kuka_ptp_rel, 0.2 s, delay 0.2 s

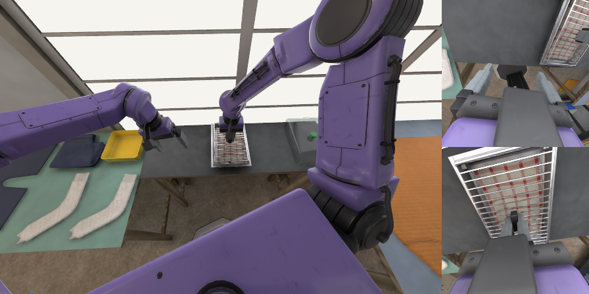R joints 143 10 9 113 -15 -39 54, 463 -227 65, 0 0 -100, -37 -93 0, 13. L joints 116 25 67 100 98 80 -161, 460 16 157, -8 -19 -98, -37 -90 21, 94. Torso joints 710. Camera 114 -28 612, 49 -22 -84, -40 -92 0

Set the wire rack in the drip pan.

R: PTP_REL {A1 -0.47, A2 -0.16, A3 -0.05, A4 -0.04, A5 -0.18, A6 0.55, A7 -0.07}
R: GRIP(0.0)
